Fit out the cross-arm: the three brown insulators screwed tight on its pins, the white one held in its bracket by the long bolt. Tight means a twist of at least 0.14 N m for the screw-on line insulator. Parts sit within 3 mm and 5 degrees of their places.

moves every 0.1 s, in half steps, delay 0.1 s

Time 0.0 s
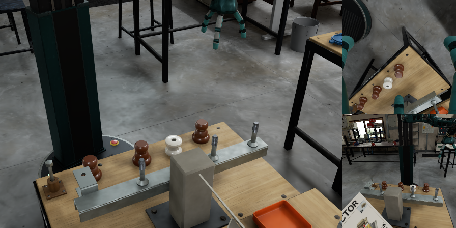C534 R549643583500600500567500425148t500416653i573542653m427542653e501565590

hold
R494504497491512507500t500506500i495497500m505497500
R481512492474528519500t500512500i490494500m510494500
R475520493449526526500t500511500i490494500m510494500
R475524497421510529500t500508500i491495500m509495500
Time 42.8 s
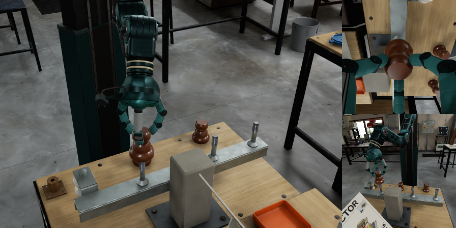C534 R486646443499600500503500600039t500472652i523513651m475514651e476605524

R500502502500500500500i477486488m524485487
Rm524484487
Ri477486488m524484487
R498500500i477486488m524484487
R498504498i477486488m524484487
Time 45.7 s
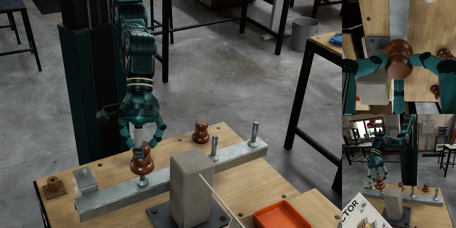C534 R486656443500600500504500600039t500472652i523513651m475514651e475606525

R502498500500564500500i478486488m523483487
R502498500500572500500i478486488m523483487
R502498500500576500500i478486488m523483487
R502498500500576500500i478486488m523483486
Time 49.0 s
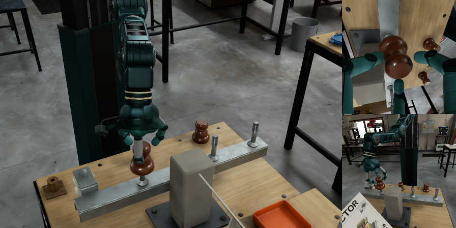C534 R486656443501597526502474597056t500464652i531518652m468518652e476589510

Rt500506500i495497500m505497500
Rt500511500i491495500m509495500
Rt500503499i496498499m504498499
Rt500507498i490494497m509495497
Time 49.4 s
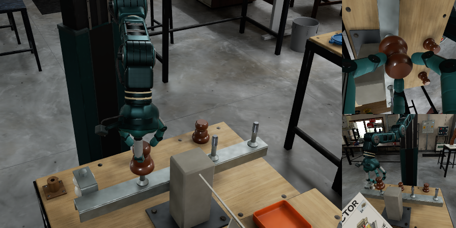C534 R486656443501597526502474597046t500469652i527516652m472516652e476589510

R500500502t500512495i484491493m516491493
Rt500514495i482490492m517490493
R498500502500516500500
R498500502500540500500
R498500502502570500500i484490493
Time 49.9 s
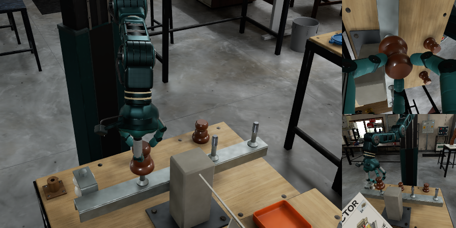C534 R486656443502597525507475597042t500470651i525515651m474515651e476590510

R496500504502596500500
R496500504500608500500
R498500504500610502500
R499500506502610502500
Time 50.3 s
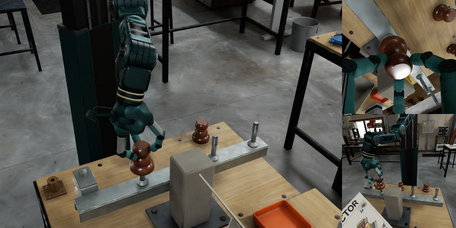C534 R486657443518597519565474572042t500470651i525515651m474515651e477589510

R499500506502612500500
R501500506502612500500
R501500506500610500500
R503500506500610500500
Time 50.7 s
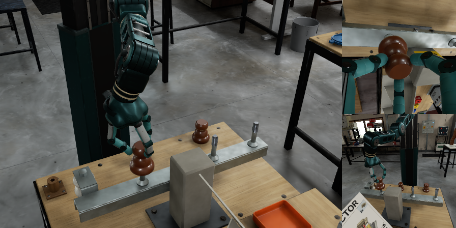C534 R486657443526596499596474498042t500471651i525515651m474515651e477586508

R502500504502612500500
R504500504502610500500
R504498502500610500500
R504500502500610498500
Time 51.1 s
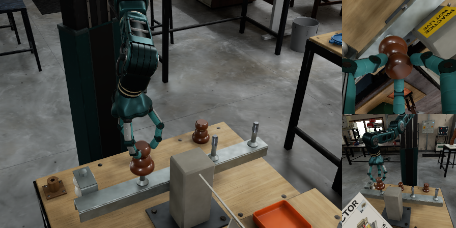C534 R486657443516597480562474426042t500471651i525515651m474515651e478583506

R504500502500612498500
R504500500500612498500
R502500498500612500500
R502500498500610500500
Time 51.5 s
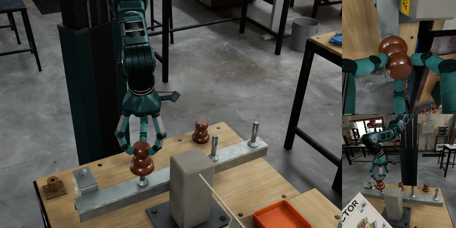C534 R486657443496596474486474405042t500471651i525515652m474515652e477583505

R502500498500610498500
R500500496500612498500
R500500496500612500500
R498500496498612500500
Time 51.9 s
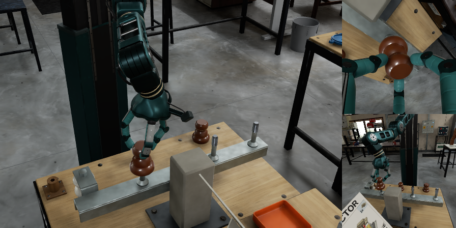C534 R487657443478597486419474448042t500471651i525515652m474515651e476584506

R498500498498612500500
R496500498498612500500
R496500498498610500500
R496500498498610502500
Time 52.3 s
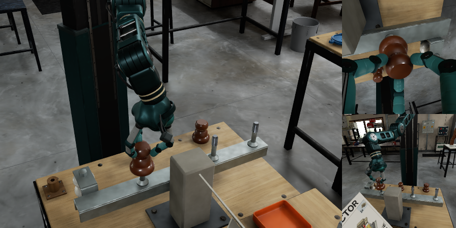C534 R487657443476597508407474527042t500471651i526515652m474515651e476587508

R494500501500610502500
R496500500500594502500
R496500502498568502500
R498500502498538502500
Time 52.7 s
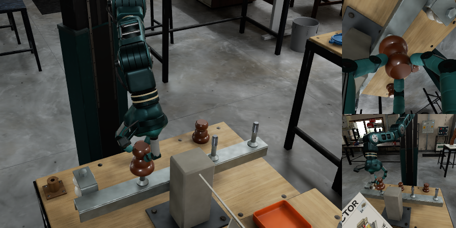C534 R486657442489597524454474585042t500471651i526515652m474515651e476588509

R498500502498514502500
hold
hold
Rt500507498i489493496m511493496
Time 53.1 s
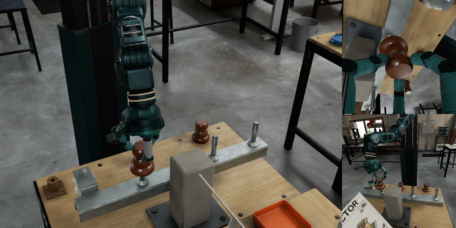C534 R486657442493597524470475592042t500471651i525515652m474515651e476589510

R498498504500498502500t500502499i497498499m503498499
R498500504500496502500t500499500i501500500m499500500
R500500504502490500500t500499500i501501500m499501500
R500500504502472500500t500499500i501501500m498501500
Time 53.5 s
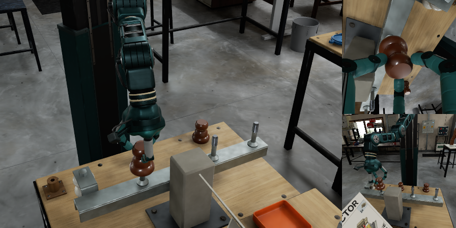C534 R486657442492597524469475591045t500470651i527515652m473515652e476590510

R500500502500450500500t500498500i502501500m498501500
R502500502500422500500t500498500m498501500
R502498504500400500500
R502498504500392500500
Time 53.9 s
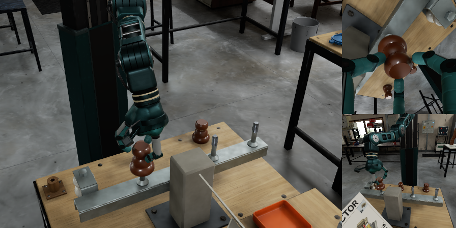C534 R486657443483596520437474573050t500467652i529517652m471516652e476589509

R500500502500390500500i501501500
R500500502500390498500t500499500m498501500
R498500502500390498500t500498500i502501500
R498500502500390500500
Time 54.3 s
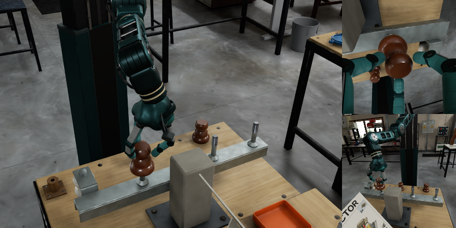C534 R487657443474597501403474502052t500466652i530517652m471517652e476587508

R498498502500388500500
R498498504500388500500
R496500504500390500500
R498500502502390500500
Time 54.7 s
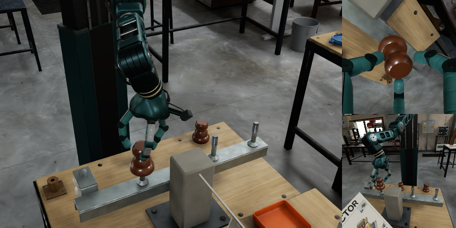C534 R486657443481596482428474436055t500464652i531518652m469518652e476584506

R498498500502390502500
R498498500500390500500
R498500500500390500500
R498500500500390500500
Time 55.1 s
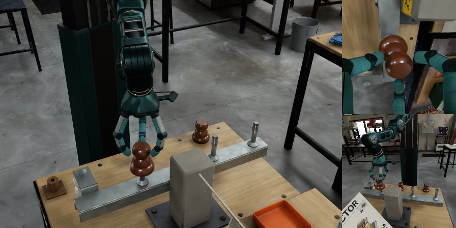C534 R486657443503597474510474404055t500464652i531518652m469518652e477582505

R498498498500390500500
R498500498500390502500
R500500498500390502500
R500500498500388500500
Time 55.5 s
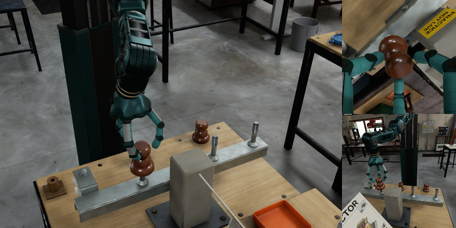C534 R486657443520596483572474436055t500464652i531518652m469518652e477582505

R500500498500390500500
R502500496498390500500
R502500496498390500500
R502502498500390500500
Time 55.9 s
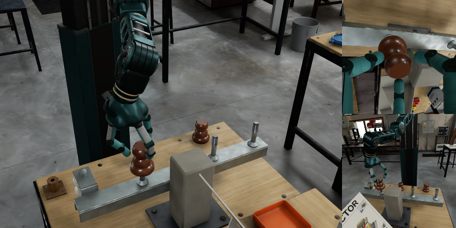C534 R486657443526596504596474511055t500464652i531518652m469518652e477586507

R502500498500390500500
R504500498498390500500
R504500500498394498500
R502500500500416500500
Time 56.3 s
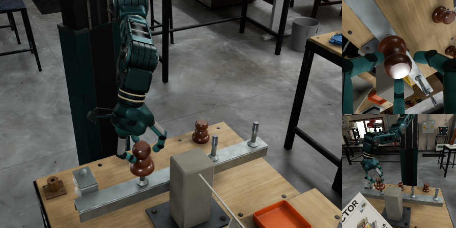C534 R486657443515596522555474579055t500464652i531518652m469518652e477588509

R500500498500442500500
R500500500500468498500
hold
hold
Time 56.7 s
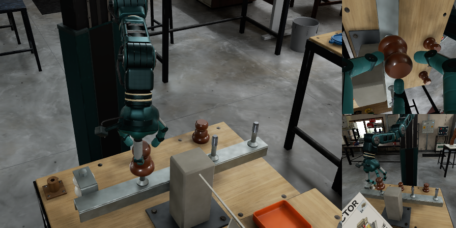C534 R486657443501597526502474597055t500464652i531518652m469518652e476589509

hold
Rt500501500i498499500m501499500
Rt500507500i493496500m506496500
R500500500t500502501i499499500m500500501
Rt500504499i494497498m506497498
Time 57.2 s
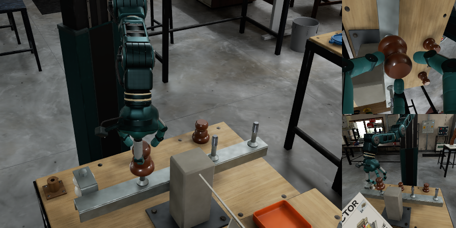C534 R486657443501597526502474597053t500465652i530517652m470517652e476589510

Rt500509497i488493495m512493495
Rt500514495i482490492m518489492
R500500500500504500500
R498500500500524502500
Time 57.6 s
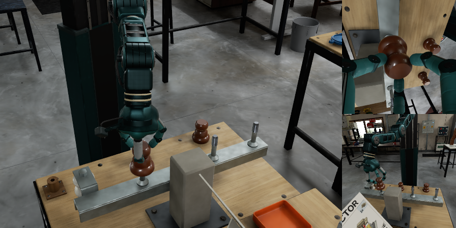C534 R486657443501597526502474597042t500470651i525514651m475515651e476589510

R498500502500548502500i485491494
R496500502500578500500
R496500502500600500500m515491494
R496500504500610500500
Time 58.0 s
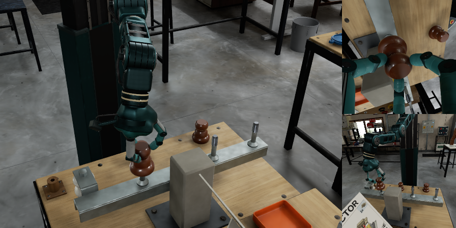C534 R486657443510597524536474590041t500470651i524514651m475514651e477589510

R498500504500612502500
R498500504502612502500
R498500504500610500500
R499500506500610500500
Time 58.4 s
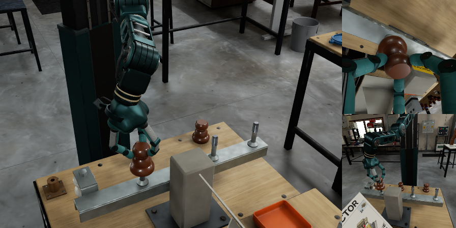C534 R486657443525597509591474532041t500470651i524514651m475515651e477587508

R501500506502610500500
R500500504502612500500
R502500504500612500500
R502500504500610500500
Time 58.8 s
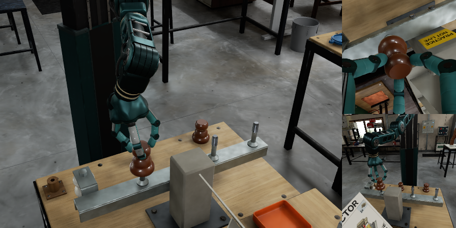C534 R486658443523597487584474453041t500470651i524514651m475515651e478584506

R502500504502610500500
R502500502502612498500
R502500502500612498500
R502500502500612500500
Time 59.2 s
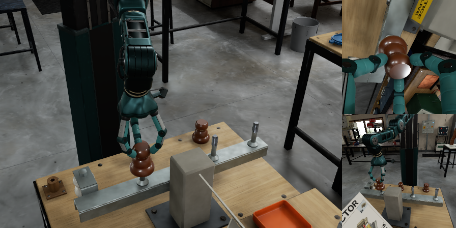C534 R486658443505597475520474406041t500471651i524514651m475515651e477581505

R502500500500612500500
R502500500500612498500
R502500498498612498500
R502500498498610500500
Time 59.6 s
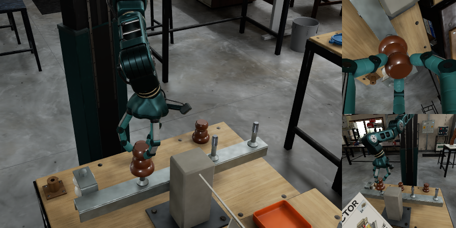C534 R487658443484597479442474423041t500471651i525514651m475515651e476583505

R500500498498612500500
R500502498498612498500
R498502498498612498500
R498500498498612500500
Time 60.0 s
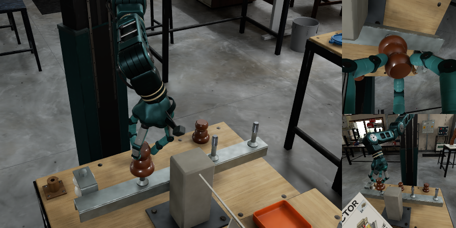C534 R487658443474596498404474492041t500471651i525514651m475514651e476586507

R496502498498612500500
R496502498498612500500
R496500500498608502500
R496502500498586502500
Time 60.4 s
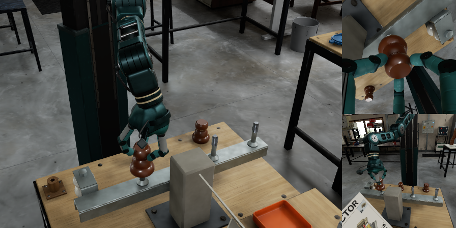C534 R486658443482597519431474567041t500471651i525514651m475514651e476588509

R498502500498558502500
R498500502498530502500
Ri484491493
hold
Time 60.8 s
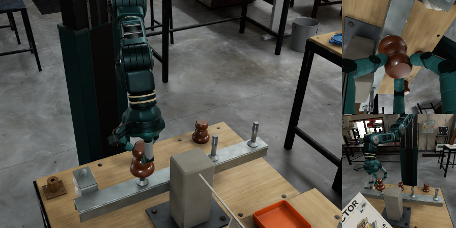C534 R486658443492596525469474592041t500470651i525514651m475514651e476588509

hold
Rt500506498i492495497m508495497
Rt500501500i499500500m501500500
R500500502498496500500t500499500i501500500m499500500
R500502502498488500500t500499500i501501500m499501500
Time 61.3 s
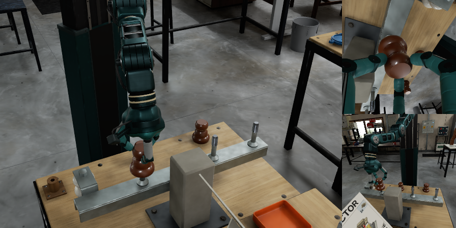C534 R486658443492596525470474592043t500470652i525515652m475515651e476589509

R500502502500472502500t500498500i501501500m498501500
R500500502500450502500t500498500i502501500m498501500
R502500502500422500500t500498500m498501500
R502500502500402500500
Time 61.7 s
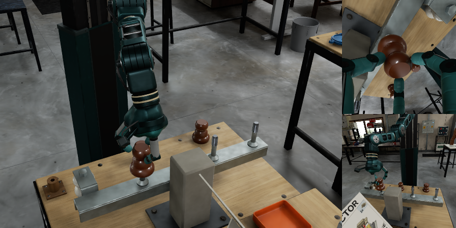C534 R486658443485596522445474579048t500466652i528516652m472516651e476589509

R502498502500392500500
R500498502500390498500i502501500m499501500
R500500502500390498500t500499500m498501500
R500500502500392500500i502501500
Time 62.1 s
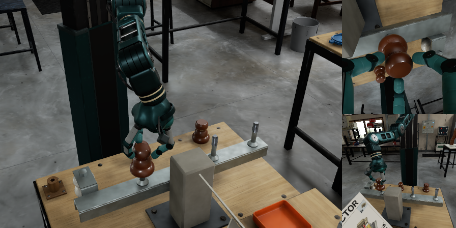C534 R486658443474596504404474513051t500466652i529517652m471517651e476587508

R498498502500392500500m498501501
R498498502500392500500i501501501
R498500504502392500500t500499501
R498500504502390500500
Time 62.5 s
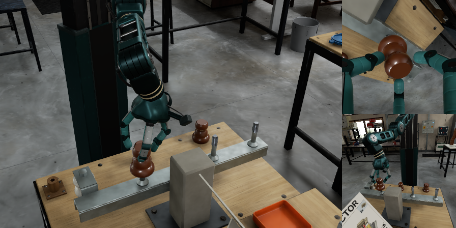C534 R486658443480596483426473438055t500465652i531518652m469518652e476585507

R496498502500390500500
R496500502500392500500
R498500500500392500500
R498500500500390502500
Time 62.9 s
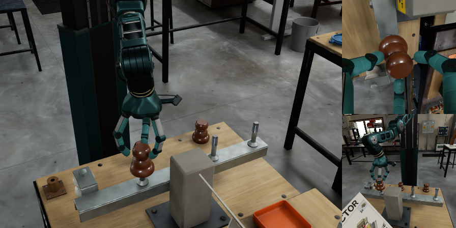C534 R486658443499596474496474404056t500464653i531518653m469518652e476582505

R498498500500390502500
R498498498500392500500
R498500498502392500500
R498502498500390502500
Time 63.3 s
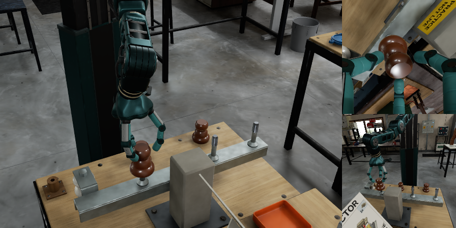C534 R486658443519596482569473433056t500464653i531518653m469518652e477583506

R500500496500390502500
R502500498500392500500
R502498496500392500500
R502502498498392500500
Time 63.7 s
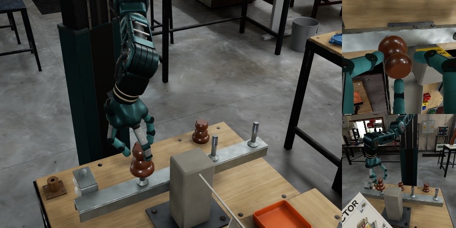C534 R486658443526596502596474506056t500464653i531518653m469518652e477584507

R504500498498392500500
R502500498500390500500
R502500498500390500500
R502502498500396500500
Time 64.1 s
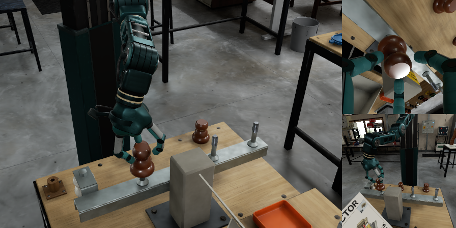C534 R486658443518596519567474569056t500464653i531518653m469518652e477587509

R502502498498416500500
R502498498498442500500
R500500500500470500500
hold
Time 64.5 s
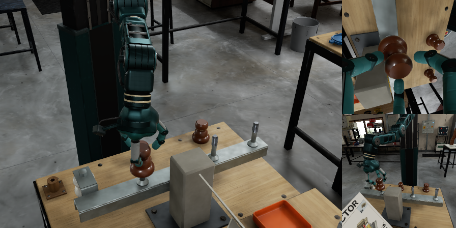C534 R486658443503597526513474596056t500464653i531518653m469518652e477589510

R500500502500500498500
hold
R498500500
hold
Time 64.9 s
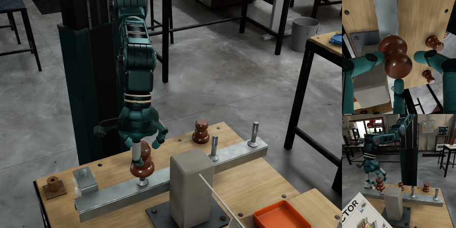C534 R486658443502597526509474596056t500464653i531518653m469518652e476589510

hold
Rt500504500i497498500m502499500
Rt500509500i492495500m507496500
Rt500503500i498499500m502499500
Rt500506498i492495497m508495498
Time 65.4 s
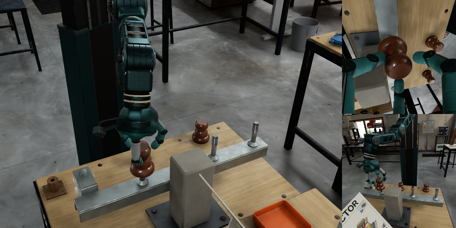C534 R486658443503597526509474596049t500468653i528516653m471517652e476589510

Rt500512495i485491493m515491494
Rt500519492i477487489m523487489
R500498502500504500500t500519492i478487489m522487489
R500498502500522500500
R500498502500548500500
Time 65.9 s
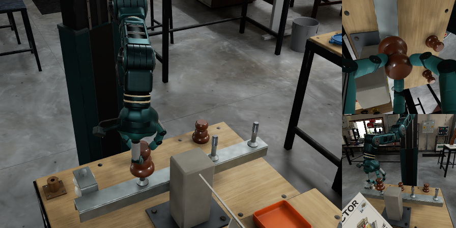C534 R486658443503597526509474596041t500471652i524514651m475515652e476589510

R498498504500578500500
R498498504502600500500
R498498504502612500500
R499498506500614502500
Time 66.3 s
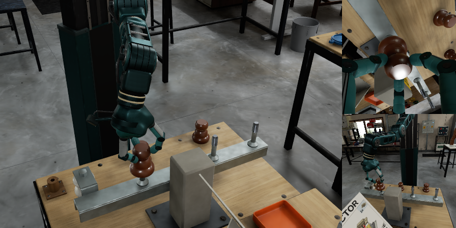C534 R486658443514597522551474582040t500471652i524514651m475514652e477589509

R501498506500614502500
R501498506502612500500
R501498506502612500500
R502498504500614500500
